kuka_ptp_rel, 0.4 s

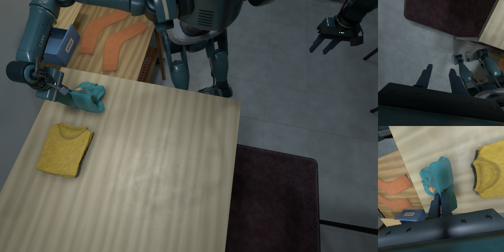R joints 62 115 -76 84 -76 93 -89, 154 -659 160, -20 13 -97, 82 -51 -24, 4. L joints 112 68 -89 113 -73 106 20, 382 308 288, 0 0 -100, -46 -89 0, 42. Torso joints 349. Base. Camera 688 -368 884, -30 15 -94, 36 93 4

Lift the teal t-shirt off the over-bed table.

R: PTP_REL {A1 -0.94, A2 -5.44, A3 -1.31, A4 -6.06, A5 -0.41, A6 -2.25, A7 -1.22}
R: GRIP(0.0)
